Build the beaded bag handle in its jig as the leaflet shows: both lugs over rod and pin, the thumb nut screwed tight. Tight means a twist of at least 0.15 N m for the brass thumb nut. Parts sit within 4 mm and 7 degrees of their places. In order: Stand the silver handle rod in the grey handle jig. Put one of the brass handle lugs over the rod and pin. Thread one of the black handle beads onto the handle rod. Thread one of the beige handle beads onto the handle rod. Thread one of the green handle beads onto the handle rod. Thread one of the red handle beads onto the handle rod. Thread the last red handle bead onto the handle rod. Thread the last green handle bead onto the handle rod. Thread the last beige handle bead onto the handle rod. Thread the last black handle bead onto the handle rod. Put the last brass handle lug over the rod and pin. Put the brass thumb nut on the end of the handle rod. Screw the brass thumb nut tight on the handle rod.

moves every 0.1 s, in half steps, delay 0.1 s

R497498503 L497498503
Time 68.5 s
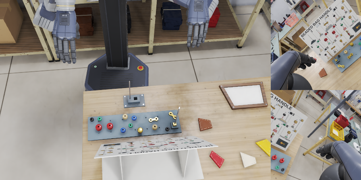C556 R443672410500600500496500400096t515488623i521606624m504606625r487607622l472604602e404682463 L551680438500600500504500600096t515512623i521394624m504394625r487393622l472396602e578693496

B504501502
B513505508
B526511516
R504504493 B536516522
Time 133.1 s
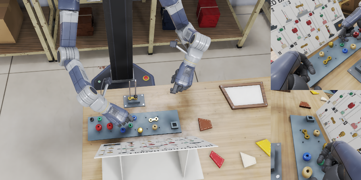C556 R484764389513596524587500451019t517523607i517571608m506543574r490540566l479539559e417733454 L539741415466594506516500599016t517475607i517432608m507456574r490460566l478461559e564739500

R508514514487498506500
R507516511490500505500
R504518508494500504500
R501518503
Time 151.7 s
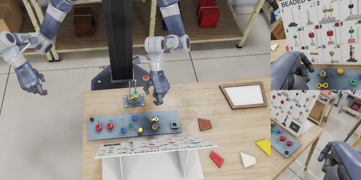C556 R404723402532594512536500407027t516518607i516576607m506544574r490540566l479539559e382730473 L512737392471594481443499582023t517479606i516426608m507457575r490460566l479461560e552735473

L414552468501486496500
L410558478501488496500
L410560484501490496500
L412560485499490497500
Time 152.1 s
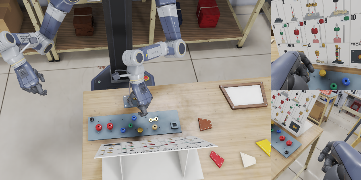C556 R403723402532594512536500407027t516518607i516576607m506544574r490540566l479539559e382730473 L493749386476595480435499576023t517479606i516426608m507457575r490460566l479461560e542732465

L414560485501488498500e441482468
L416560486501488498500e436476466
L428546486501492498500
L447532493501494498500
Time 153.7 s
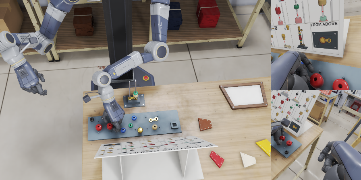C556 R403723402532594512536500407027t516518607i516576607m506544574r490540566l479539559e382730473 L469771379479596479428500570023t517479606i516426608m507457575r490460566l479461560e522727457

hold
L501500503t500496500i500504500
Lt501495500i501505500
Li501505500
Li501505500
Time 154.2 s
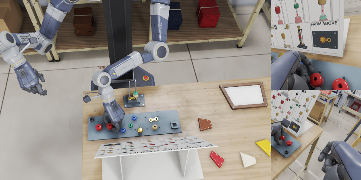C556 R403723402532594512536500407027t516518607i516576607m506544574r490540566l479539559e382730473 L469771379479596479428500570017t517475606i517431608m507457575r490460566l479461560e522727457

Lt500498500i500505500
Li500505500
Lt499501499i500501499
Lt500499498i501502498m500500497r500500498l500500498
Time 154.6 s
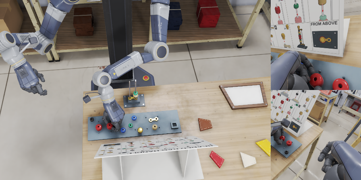C556 R403723402532594512536500407027t516518607i516576607m506544574r490540566l479539559e382730473 L469771379479596479428500570015t517475607i517434608m507457575r490460566l479461560e522727457

Lt500498499r500500497
Lt500496499i500504499m500500497l500500497
Lt500497500m500500497r500500497
Lm500500497r500500497l501500498
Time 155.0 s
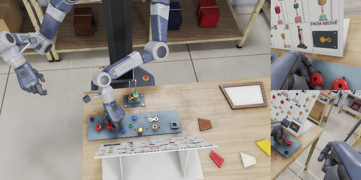C556 R403723402532594512536500407027t516518607i516576607m506544574r490540566l479539559e382730473 L469771379479596479428500570013t517474606i517434607m507456571r490460563l479461557e522727457

Lm500500497r500500497l501499498
L501494503m500500497r500500497l500499498
L502476505
L506456507500502500500m500500497r500499498l500500498
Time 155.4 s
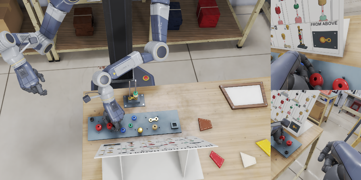C556 R403723402532594512536500407027t516518607i516576607m506544574r490540566l479539559e382730473 L469769379479596479428500570013t517473607i517434608m507456567r491460559l479460554e523727457

L517440517500506500500
L527430531500510500500e538504501
L536424541500514500500m500499499r499499499l500499499
L540420547500516500500
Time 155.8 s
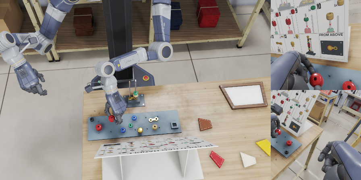C556 R403723402533594512536500407027t516518607i516576607m506544574r490540566l479539559e382730473 L474754385478595480433500575013t517473607i517434608m507456565r490459558l479460553e530728458

L543420550500518500500
L544424554500518500500
L546428560503516499500e539502510
L549432563503516499500e538500507
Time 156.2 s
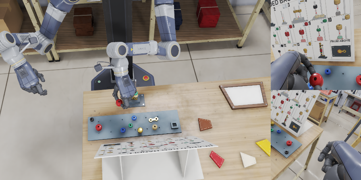C556 R403723402533594512536500407027t516518607i516576607m506544574r490540566l479539559e382730473 L483738396475595483443500582013t517473607i517434608m507455564r490459557l478459552e539730461

L554436562500518500500
L556442563500518500500
L549454558503516499500
L541470551503512499500
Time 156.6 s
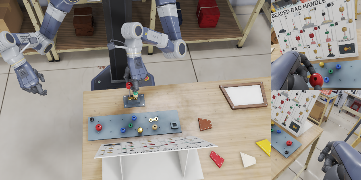C556 R403723402532594512536500407027t516518607i516576607m506544574r490540566l479539559e382730473 L494725409473595486454500589013t517473607i517434608m507455564r490459557l478459552e546731465

L530492539
L523508530
L513510517500502500500
hold
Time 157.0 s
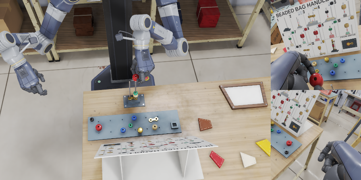C556 R403723402532594512536500407027t516518607i516576607m506544574r490540566l479539559e382730473 L499725416473595487457500590013t517473607i517434608m507455564r490459557l478459552e548734470

hold
hold
L499504502
L497508501
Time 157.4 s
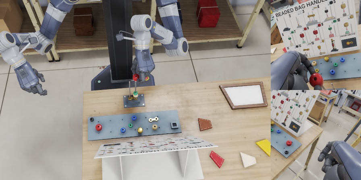C556 R403723402532594512536500407027t516518607i516576607m506544574r490540566l479539559e382730473 L498726416473596487457500590013t517473607i517434608m507455564r490459557l478459552e548734470

L497510501
L499510502
L501514503
L501522503e506510519
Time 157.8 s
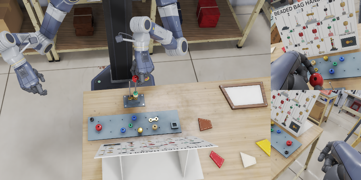C556 R403723402532594512536500407027t516518607i516576607m506544574r490540566l479539559e382730473 L498729416473596487457500590013t517473607i517434608m507455564r490459557l478459552e548736473

L503542503499500504500e505524549
L505562504497500508500e499540585
L505578504494500511500e481548616
L505584504493500512500e461546630
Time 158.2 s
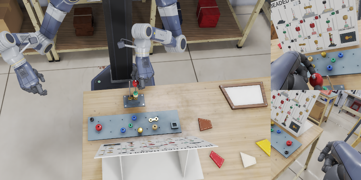C556 R403723402532594512536500407027t516518607i516576607m506544574r490540566l479539559e382730473 L498741416469594486457500590013t517473607i517434608m507455564r490459557l478459552e547743489

L503570503
L502550501497498503500i501504499r500499500
L502528501t500499500i500501500
L501510503t500501500i500499500r500501500
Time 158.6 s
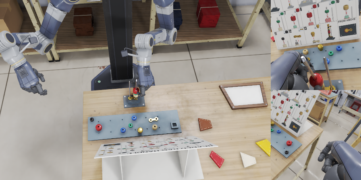C556 R403723402532594512536500407027t516518607i516576607m506544574r490540566l479539559e382730473 L498753416465592483456500590014t517473607i517434608m507455564r490458557l478459552e539748506

Lt500502500i500498500r500501500
Lt499504500i499496500
Lt499505500i499495500
Lt499505500i499495500m500501504r500500502l500500502
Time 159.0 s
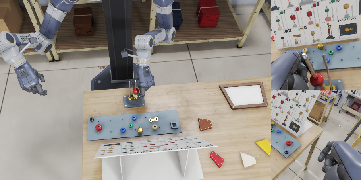C556 R403723402532594512536500407027t516518607i516576607m506544574r490540566l479539559e382730473 L498753416465592483456500590019t517477607i517430608m507455564r490459558l479459552e538748507

Lt500503500m500501507r500499504l500501503
Lm500501507r500501506
Lm500500505r500500504l500501502
Lm499500503l501502503
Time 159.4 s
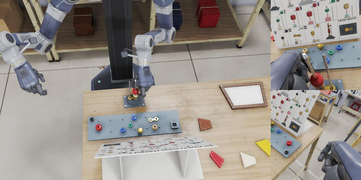C556 R403723402532594512536500407027t516518607i516576607m506544574r490540566l479539559e382730473 L498753416465592483456500590023t517480607i516427608m507457572r490459563l478460555e538748507

Lr500500502
Lm500500501l501501503
Lm500500501r500500502
Lr500500501
L505496504
L521488512499502502500
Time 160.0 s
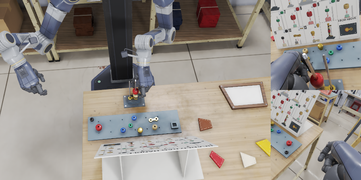C556 R403723402532594512536500407027t516518607i516576607m506544574r490540566l479539559e382730473 L498753416465592483456500590023t517480607i516427608m506457574r490459566l479462559e538748507

L535474519
L523446513501502498500
L501422498501502496500
L486406486502502494500
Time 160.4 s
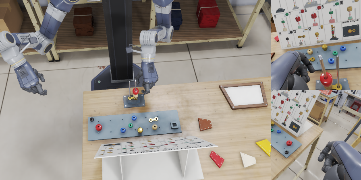C556 R403723402533594512536500407027t516518607i516576607m506544574r490540566l479539559e382730473 L503745418466592484458500591023t517480607i516427608m506457574r490459566l479461559e545746499

L478400479504502495500
L463410467504504495500
L448432457503504492500
L435482451503504492500
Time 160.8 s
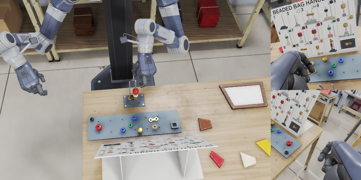C556 R404723402532594512536500407027t516518607i516576607m506544574r490540566l479539559e382730473 L497725412469594486459500591023t517480607i516427608m506457574r490459566l479461559e549731466

L433530445503504492500
L437558445502504494500
L440568448502502494500
L441574453502502494500
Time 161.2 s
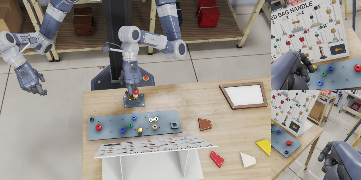C556 R403723402532594512536500407027t516518607i516576607m506544574r490540566l479539559e382730473 L482732400474596490462499592023t517480607i516427608m506457574r490459566l479461559e541728460

L443576453500502496500
L444574454500502496500
L444572454500504496500
L444574454500504496500
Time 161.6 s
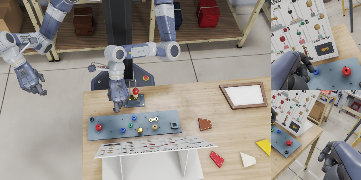C556 R403723402532594512536500407027t516518607i516576607m506544574r490540566l479539559e382730473 L470748389478597492463499593023t517480607i516427608m506457574r490459566l479461559e532726456

L448574455500502496500
L460558464500502496500
L475540476
L490520488500500500500
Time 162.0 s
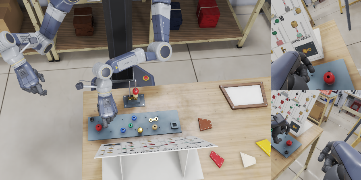C556 R403723402532594512536500407027t516518607i516576607m506544574r490540566l479539559e382730473 L459761380482598494465499594023t517480607i516427608m506457574r490459566l479461559e523723453

hold
hold
L503502503
hold
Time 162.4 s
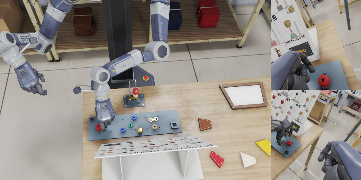C556 R403723402532594512536500407027t516518607i516576607m506544574r490540566l479539559e382730473 L458763379482598494465499594023t517480607i516427608m506457574r490459566l479461559e523723453

hold
L497510497
L493520491498500499500
L492522493
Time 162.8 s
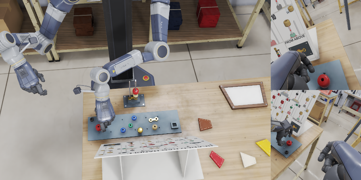C556 R403723402532594512536500407027t516518607i516576607m506544574r490540566l479539559e382730473 L457765379482598494465499594023t517480607i516427608m506457574r490459566l479461559e521722453

L497520497
L500518500
L501514503
L499508502500500500500
